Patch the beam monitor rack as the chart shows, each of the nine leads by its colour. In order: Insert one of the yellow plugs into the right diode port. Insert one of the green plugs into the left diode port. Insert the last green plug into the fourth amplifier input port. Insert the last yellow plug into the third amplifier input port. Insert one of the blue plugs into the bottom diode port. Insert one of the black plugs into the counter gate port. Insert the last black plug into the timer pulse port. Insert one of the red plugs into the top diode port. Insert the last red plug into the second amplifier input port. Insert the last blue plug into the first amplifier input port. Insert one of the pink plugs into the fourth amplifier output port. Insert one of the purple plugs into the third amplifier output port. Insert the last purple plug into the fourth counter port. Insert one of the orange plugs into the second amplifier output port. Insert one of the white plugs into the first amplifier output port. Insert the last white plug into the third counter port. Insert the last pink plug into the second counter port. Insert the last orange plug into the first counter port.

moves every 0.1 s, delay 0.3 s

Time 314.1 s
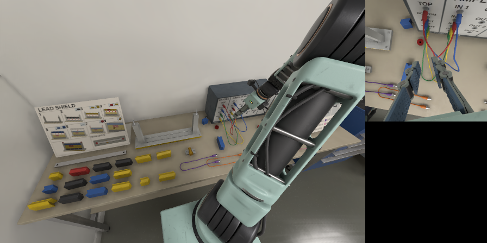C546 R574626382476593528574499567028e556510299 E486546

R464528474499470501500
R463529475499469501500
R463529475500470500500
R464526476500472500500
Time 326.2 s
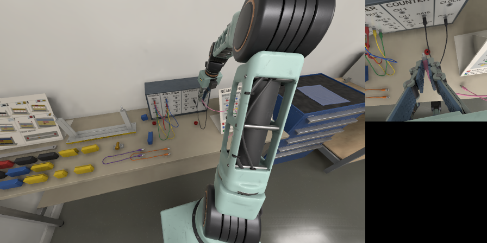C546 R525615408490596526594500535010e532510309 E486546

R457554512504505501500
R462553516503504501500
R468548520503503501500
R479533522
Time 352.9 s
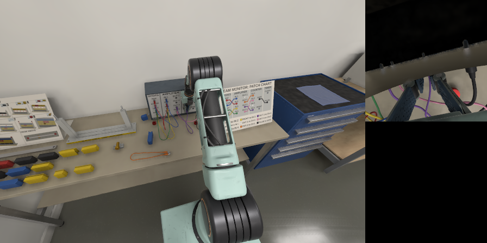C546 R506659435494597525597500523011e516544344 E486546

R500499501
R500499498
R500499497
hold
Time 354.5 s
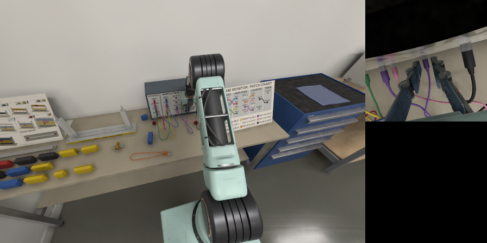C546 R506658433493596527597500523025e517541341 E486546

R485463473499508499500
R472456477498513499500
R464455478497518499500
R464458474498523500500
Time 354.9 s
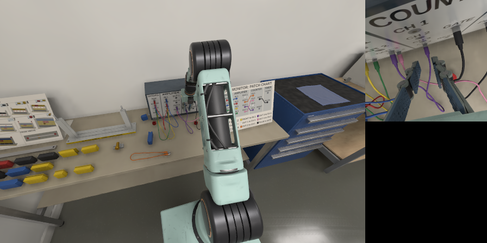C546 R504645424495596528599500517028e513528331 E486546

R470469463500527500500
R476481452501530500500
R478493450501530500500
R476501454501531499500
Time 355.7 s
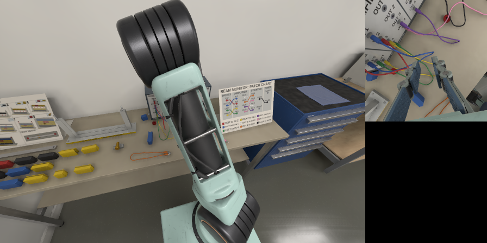C546 R480627391517595525582501442028e489515300 E486546

R474526456500532497500
R474526457500531497500
R474527458500530498500
R476527462500528498500
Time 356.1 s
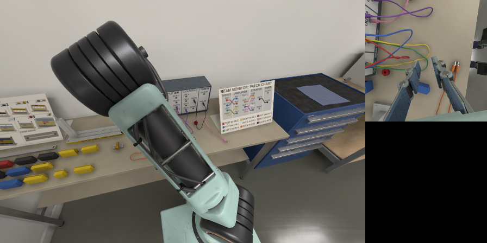C546 R470635375528594518552500415028e477519293 E486546

R484526473499520499500
R491523486499510500500
R497514495500504500500
hold
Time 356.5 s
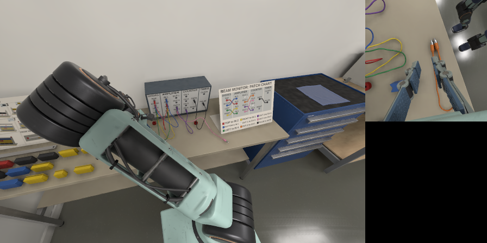C546 R460648356537593504510500400028e461531288 E486546

hold
hold
R505506502
R510514504499499500500
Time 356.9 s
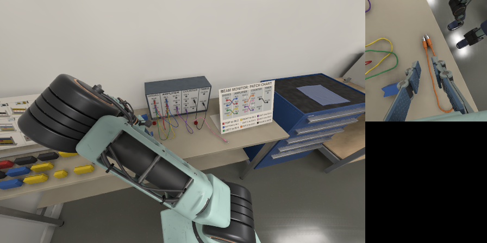C546 R459651355538593503506500400028e459533288 E486546

R513526505499498500500
R512534505500497500500
R508533504
R503526501
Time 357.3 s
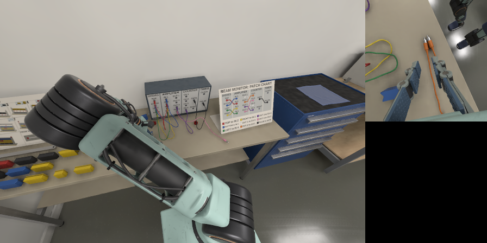C546 R462657356538593502507499400028e458536291 E486546

R501519500
R500511501
R499504506500499501500
R499502510500498501500
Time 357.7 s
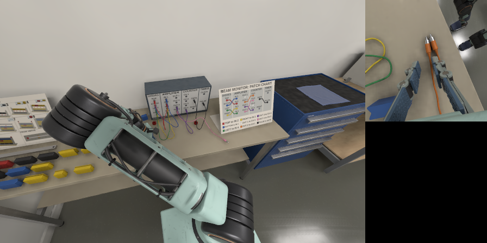C546 R465669357538593503509499400028e455542295 E486546

R498502513500498500500
R498500513501498500500
R500494509501498500500
R503485503
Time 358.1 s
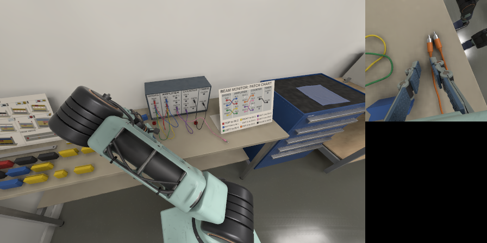C546 R464670361537593503511499401027e455544298 E486546

R509474497
R513469494500499501500
R515476494
R515485497500499499500
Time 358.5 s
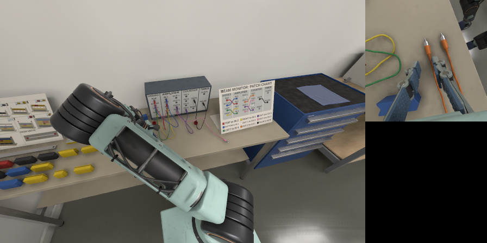C546 R466664362537593505513500401028e458540296 E486546

R509494499
R503498500
hold
hold
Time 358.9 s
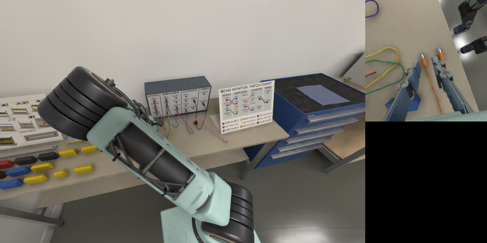C546 R471656361537593505514500401028e462533293 E486546

hold
hold
hold
hold
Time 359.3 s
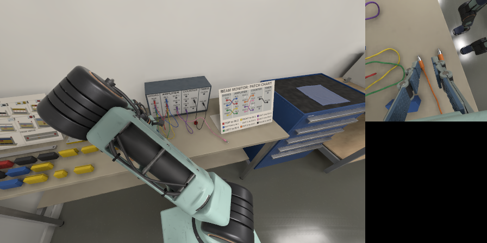C546 R471656361537593505514500401028e462533293 E486546

hold
hold
hold
hold
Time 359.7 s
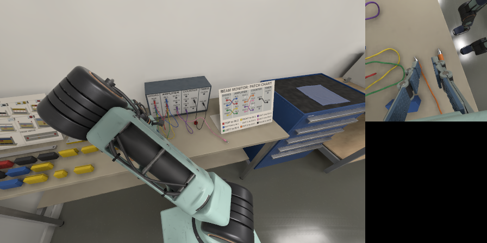C546 R471656361537593505514500401028e462533293 E486546

hold
hold
hold
hold
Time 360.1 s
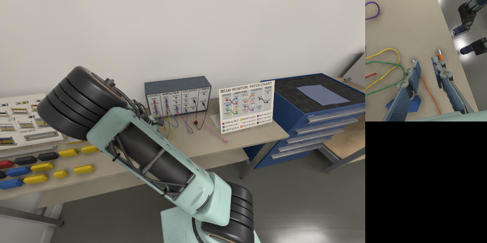C546 R471656361537593505514500401028e462533293 E486546

hold
hold
hold
hold
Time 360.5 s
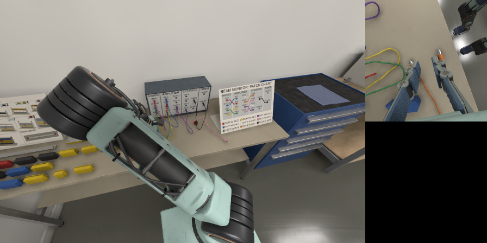C546 R471656361537593505514500401028e462533293 E486546

hold
hold
hold
hold
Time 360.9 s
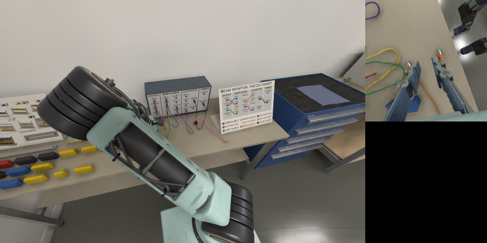C546 R471656361537593505514500401028e462533293 E486546

hold
hold
hold
hold
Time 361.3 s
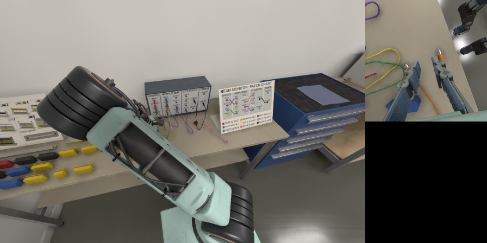C546 R471656361537593505514500401028e462533293 E486546

hold
hold
hold
hold
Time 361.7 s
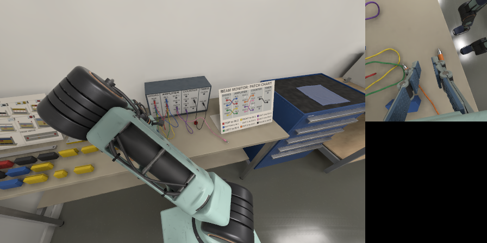C546 R471656361537593505514500401028e462533293 E486546

R501509504500496500500
R502518508500492500500
R503527508500492500500
R503530506500494501500
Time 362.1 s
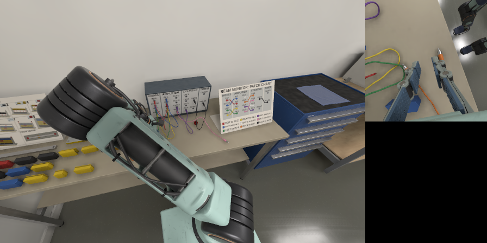C546 R471657361537593505515500401028e462533293 E486546

R502524504
R501514502501499500500
R500506500
hold
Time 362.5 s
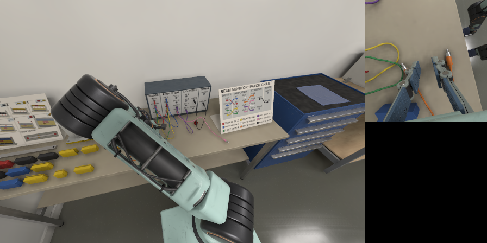C546 R473668364536593509525499403028e459538298 E486546

hold
R500495498
R500486494499501500500
R501477483500502500500
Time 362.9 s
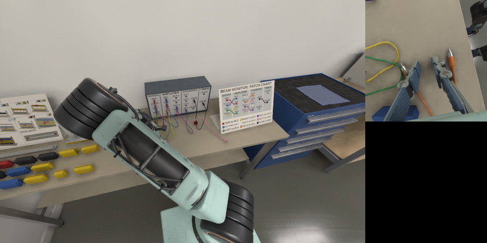C546 R472670364536593510526500403028e458540299 E486546

R501475471500504500500
R502483470
R502493476499502500500
R502500487
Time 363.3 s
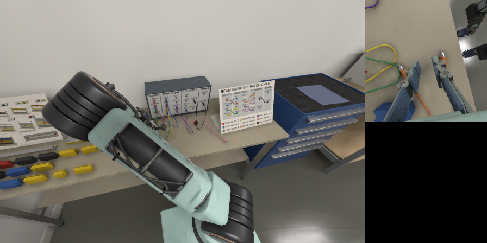C546 R473662357536593509523500403028e461533292 E486546

hold
R500500499
hold
R500501500
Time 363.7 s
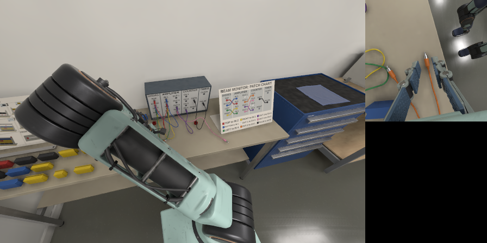C546 R474660351536593508521500402028e462530288 E486546

R502508501500501500500
R503515502500502500500
R503520502500502499500
R503521501
R502516500
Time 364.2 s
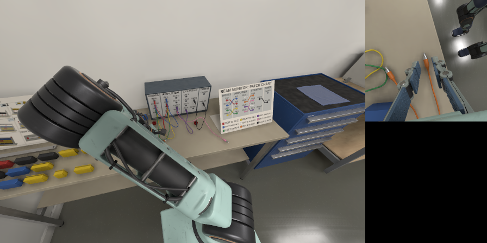C546 R474662351536593507520500402028e462531288 E486546

R501510500501500501500
R500505500
hold
hold
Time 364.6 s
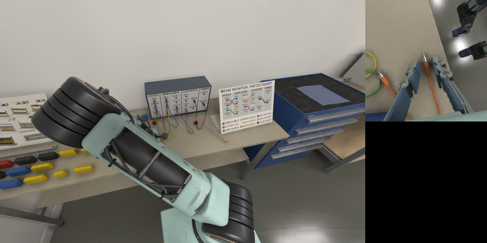C546 R475670351537593507519500402028e458536292 E486546

R500502500
R500501500500500500490
R500501500500500500490
R500501500500500500490
R500501500500500500490
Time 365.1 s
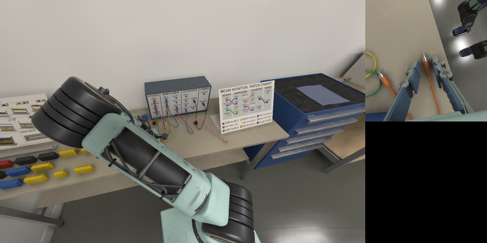C546 R475670351537593507519500402028e458536292 E486546

R500500500500500500491
R500500500500500500491
R501500500500500500494
R500500500500500500494
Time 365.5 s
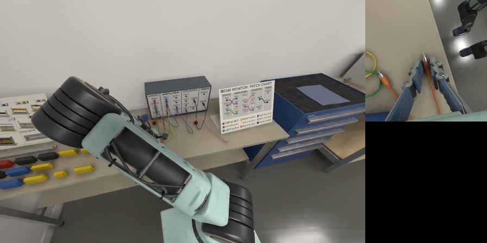C546 R475670351537593507519500402014e458536292 E486546

R500500500500500500495
hold
hold
hold
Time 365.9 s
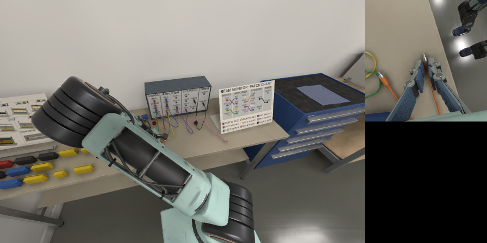C546 R475670351537593507519500402010e458536292 E486546

hold
R500492500
R500482500
R500469500
R501458502499500500500
R501447507499498501500
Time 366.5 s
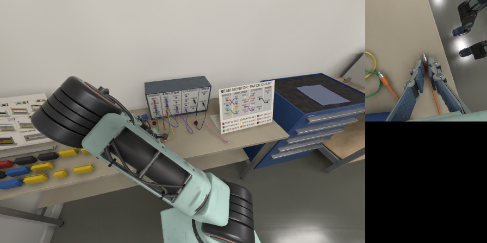C546 R476669351537593507519500402010e459535291 E486546

R501440516498496502500
R501442529497494504500
R502447541496491506500
R503451544496488507500
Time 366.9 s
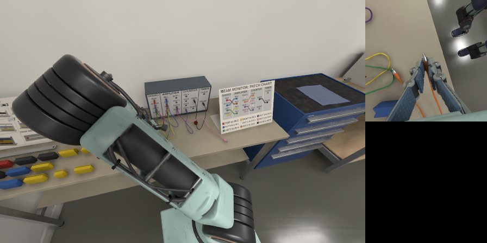C546 R475652353535593507520500402010e467525286 E486546

R504449543497486507500
R506445541497483508500
R508444536497482508500
R510440530497481507500
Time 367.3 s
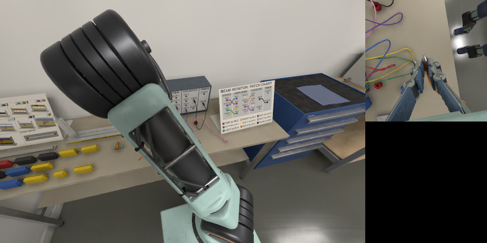C546 R476628367526596506533497406010e480516291 E486546

R510438523498480506500
R510436517499479505500
R508436511499480503500
R503436505500483502500
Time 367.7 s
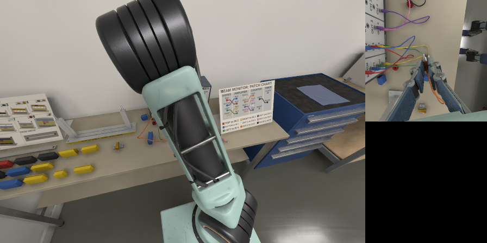C546 R479603383514599506556497417010e492512297 E486546

R496440500500486501500
R489452497500488500500
R482466496500489500500
R477484494500488500500
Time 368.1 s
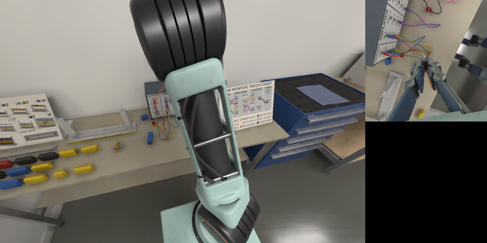C546 R482572388506600508579500439010e501509298 E486546

R473495492500487500500
R472500491500486500500
R472500491500485500500
R472500491500485500500
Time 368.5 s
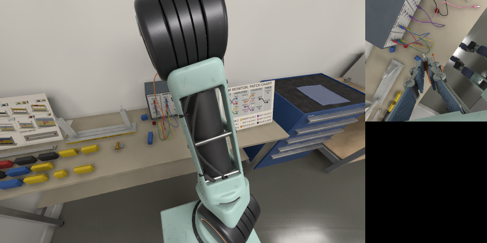C546 R475560387504600509588500452010e500510299 E486546

R472500490500485500500
R472501489500485500500
R473503489500486501500
R475512490499487501500e491501495
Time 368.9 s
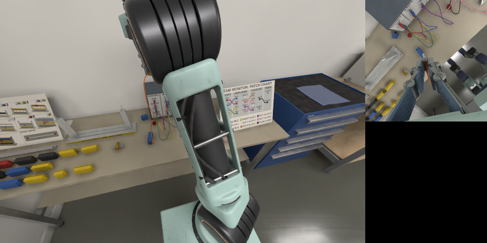C546 R462560382503599510597500475010e497511298 E486546

R479524493498488500500e491502498
R490538504494490499500e490509512
R506545515491493498500
R525546518490495498500
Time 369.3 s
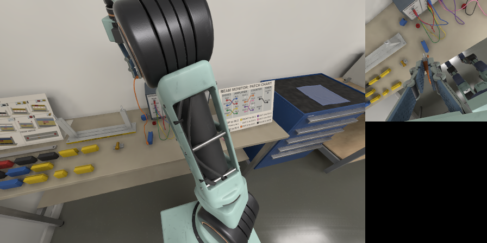C546 R452562378500600510600500493010e494511296 E486546

R539543513492496498500
R547540510495497499500
R549541512497497500500
R541544522503497501500
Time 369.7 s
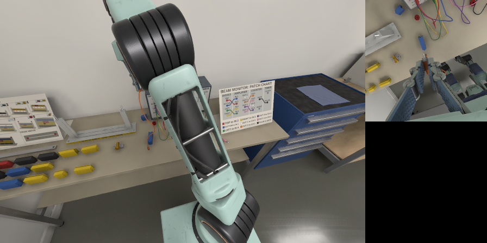C546 R454580382503600498600497505010e491516304 E486546

R534546533511496502500
R530546535516495503500
R530547534518495504500
R530548535519496504500
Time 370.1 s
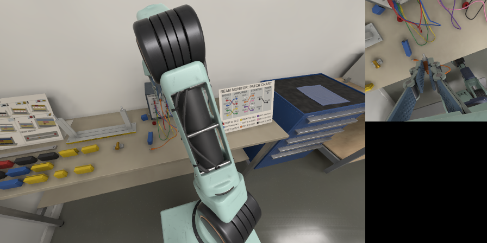C546 R473599389503600494599498510010e496516309 E486546

R526547536518496503500
R519546538516496503500
R511542539514497503500
R503530534509498502500
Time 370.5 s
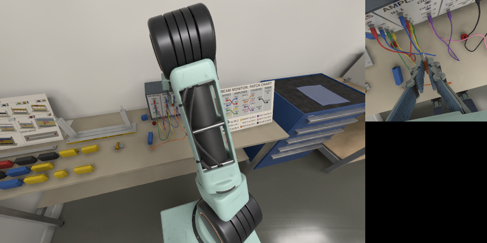C546 R487623406496598520598501518010e501517313 E486546

R497515525505499501500
R496505515
hold
hold
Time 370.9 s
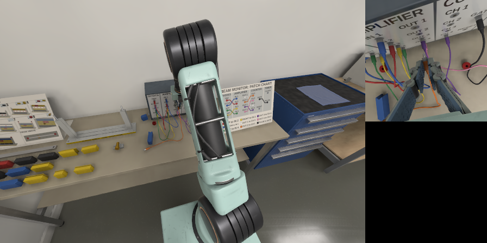C546 R492638419491593534597501522010e504522322 E486546

hold
R498500504499500499500
R498499509
R498499511499500499500
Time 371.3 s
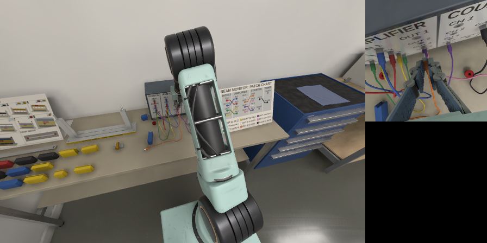C546 R491639423491593536597501523010e504525324 E486546

R498499511
R497500509
R498500508
R498499509
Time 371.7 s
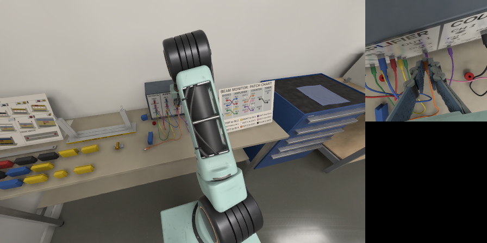C546 R490639426492593535597500523010e502528327 E486546

R498499510
R498500512
R498502511
R498499511
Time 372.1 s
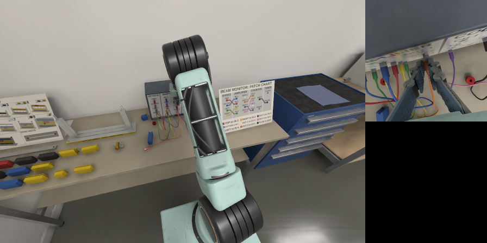C546 R489639429492594534597500523010e502529329 E486546

R499497508
R498497509
R498499509
R499500507
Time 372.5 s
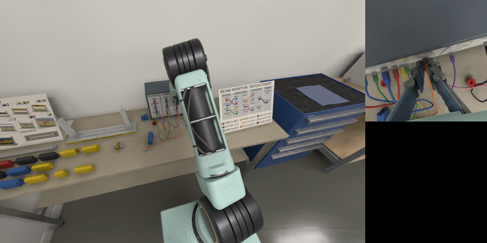C546 R489639431492594533597500523010e501531331 E486546

R500499504
R500499500
R501499497
R501499497
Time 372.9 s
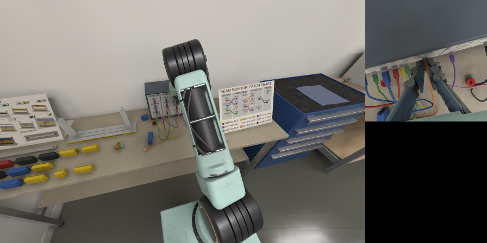C546 R489639431492594534597500523010e501531331 E486546

hold
hold
R501499497499500500514
hold
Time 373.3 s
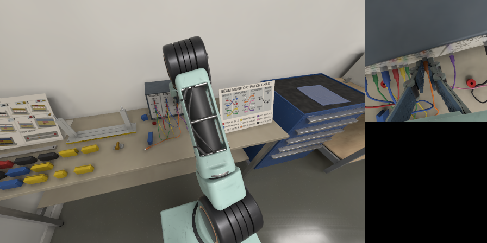C546 R489639430492593536597500523010e502530329 E486546

hold
hold
hold
hold
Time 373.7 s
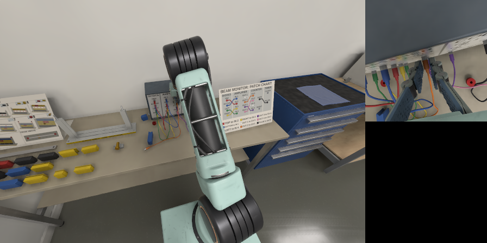C546 R489639430492593535597500523025e502530329 E486546

R501493496500500500503e497495494
R503485490
R507478478500502500500
R514474468500505500500
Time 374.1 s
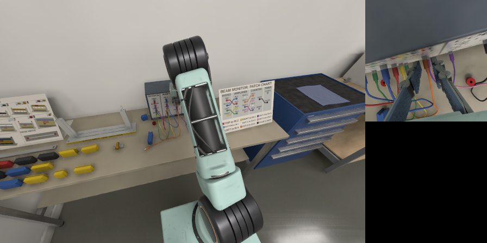C546 R489639430492593535597500523025e502530329 E486546

R525468470500515500500
R535464478500525500500
R540463487499530500500
R541464492499532500500
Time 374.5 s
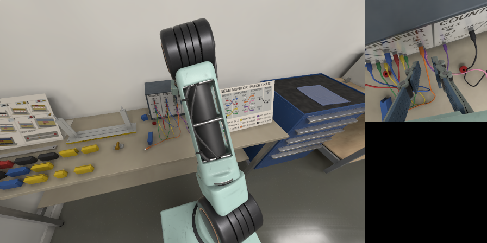C546 R494628420494593536599500517028e503521320 E486546

R541465496499533500500
R541465498499533499500
R541465499499533499500
R541466500499533499500
